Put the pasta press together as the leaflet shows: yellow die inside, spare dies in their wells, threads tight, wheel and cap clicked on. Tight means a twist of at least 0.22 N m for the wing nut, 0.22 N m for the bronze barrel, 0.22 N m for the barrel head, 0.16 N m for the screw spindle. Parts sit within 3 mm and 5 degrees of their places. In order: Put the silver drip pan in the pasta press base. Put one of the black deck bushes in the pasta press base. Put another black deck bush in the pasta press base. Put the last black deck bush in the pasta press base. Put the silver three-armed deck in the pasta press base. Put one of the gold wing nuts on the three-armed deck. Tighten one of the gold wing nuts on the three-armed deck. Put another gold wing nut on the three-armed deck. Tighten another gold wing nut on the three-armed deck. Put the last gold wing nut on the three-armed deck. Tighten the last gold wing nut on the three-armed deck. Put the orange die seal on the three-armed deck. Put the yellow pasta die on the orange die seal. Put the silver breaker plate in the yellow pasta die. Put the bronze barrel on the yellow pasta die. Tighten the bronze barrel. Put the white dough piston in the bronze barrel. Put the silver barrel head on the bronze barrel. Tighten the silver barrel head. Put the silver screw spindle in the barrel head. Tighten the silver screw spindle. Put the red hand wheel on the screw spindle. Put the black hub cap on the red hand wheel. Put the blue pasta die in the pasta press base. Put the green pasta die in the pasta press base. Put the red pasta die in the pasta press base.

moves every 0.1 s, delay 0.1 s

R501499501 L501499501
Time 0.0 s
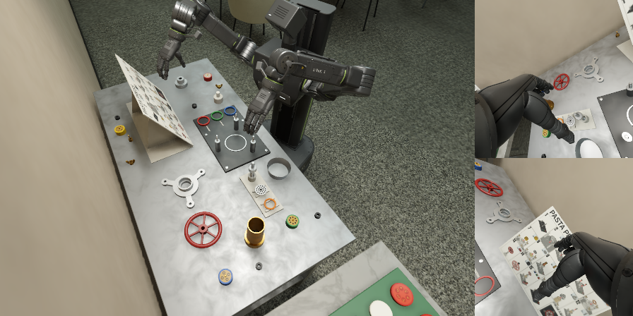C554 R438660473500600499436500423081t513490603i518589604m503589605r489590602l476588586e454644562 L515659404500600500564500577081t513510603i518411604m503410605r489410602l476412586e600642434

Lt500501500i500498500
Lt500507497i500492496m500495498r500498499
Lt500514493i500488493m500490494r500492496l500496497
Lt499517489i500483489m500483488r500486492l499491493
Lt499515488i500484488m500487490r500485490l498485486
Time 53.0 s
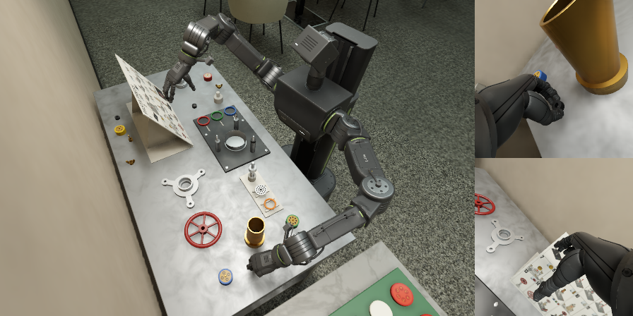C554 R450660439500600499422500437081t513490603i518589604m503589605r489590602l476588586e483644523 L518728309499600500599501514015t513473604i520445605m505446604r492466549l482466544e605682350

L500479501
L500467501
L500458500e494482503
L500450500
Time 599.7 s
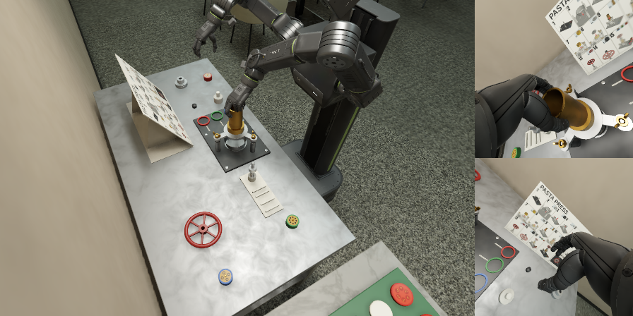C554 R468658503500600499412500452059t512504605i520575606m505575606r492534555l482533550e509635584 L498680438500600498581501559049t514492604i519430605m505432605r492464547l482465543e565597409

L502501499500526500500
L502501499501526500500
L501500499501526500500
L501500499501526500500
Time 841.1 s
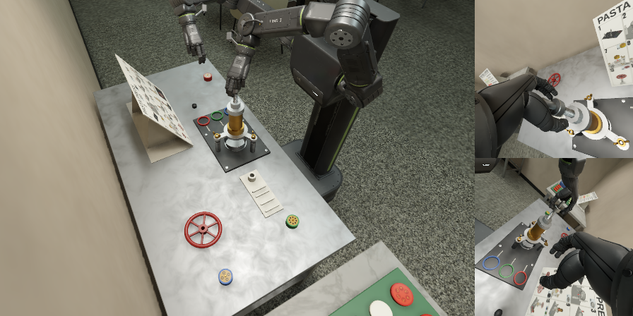C554 R463651483501600500539500408046t513510604i520568606m505568605r492534555l483533550e494625560 L498654439500600499532500595048t513491604i520431605m505430606r491467556l482467550e570588429

hold
hold
L502500499500498500500t500497500i500502500m500503500
Lt500492500i500508500m500508500
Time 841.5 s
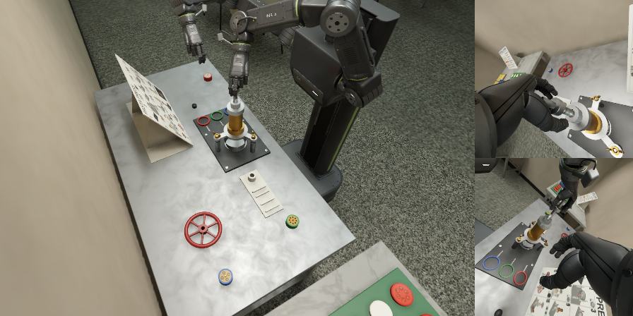C554 R463650483501600500539500408046t513510604i520568606m505568605r492534555l483533550e494625560 L498654439500600499516501599048t513491604i520431605m505430606r491467556l482467550e570587435

Lt500488500i500512500m500512500
Lt500489500i500512500m500513500
Lt500490500i500512500m500512500
Lt500498501i500506500m500503500
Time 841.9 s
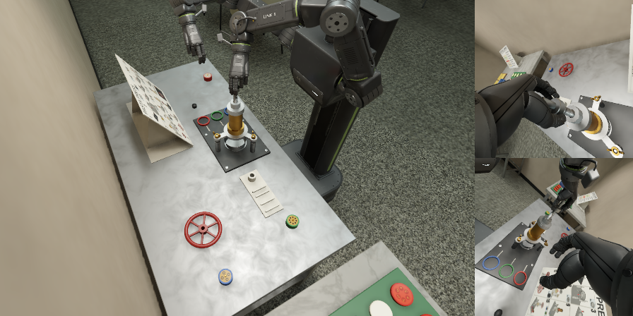C554 R463650483501600500539500408046t513510604i520568606m505568605r492534555l483533550e494625560 L498654439500600499515501599026t513481605i520443606m505442606r491467556l482467550e570588436

Lt500497499i500502499m500503498
Lt501488497i499504498m500506497r500499498l500500499
Lt502480494i498508497m499510496r500500497l501500498
Lt502479494i498510497m499510496
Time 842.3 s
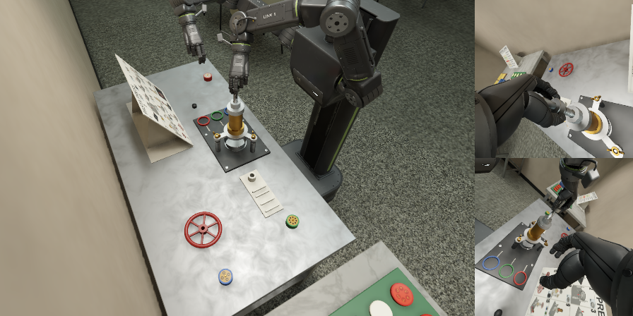C554 R463651483501600500539500408046t513510604i520568606m505568605r492534555l483533550e494625560 L498654439500600499515501599024t512480605i520444605m505443606r491466555l482467549e569588436

Lt502478493i498512496m499513495r500500498l501500498
Lr500500498l501500498
Li499512497r500500498
Li499511497r500500498l500500498
hold
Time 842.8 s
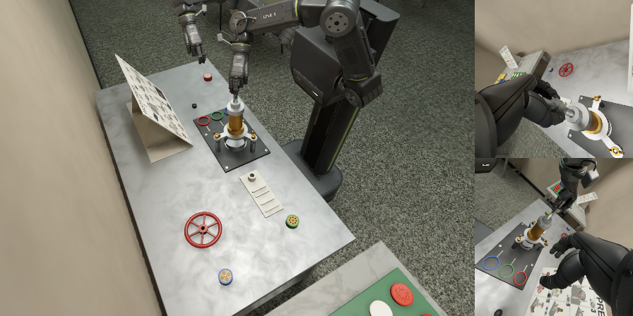C554 R463650483501600500539500408046t513510604i520568606m505568605r492534555l483533550e494625560 L498654439500600499515501599023t512479604i520445605m504444605r492466551l483467546e569588436

Lr500500498l500500498
hold
Lr500499498l500499498
hold
L502499500500502500500
L502499500500506500500
L502500500500512500500r500499499l500499499
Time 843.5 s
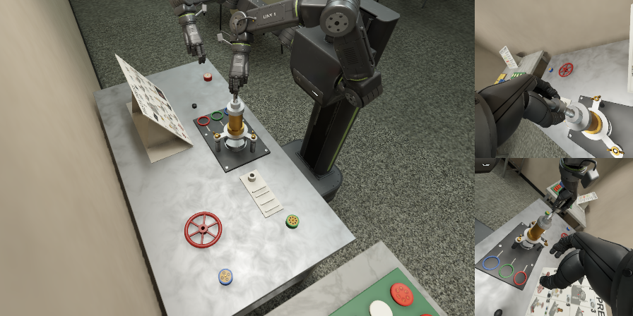C554 R463651483501600500539500408046t513510604i520568606m505568605r492534555l483533550e494625560 L498654439500600499516501599023t512479604i520445605m504444605r492466548l482466543e570588436

L502500500500519500500
L501500500500524500500
L501501500500527500500
L501500500500528500500
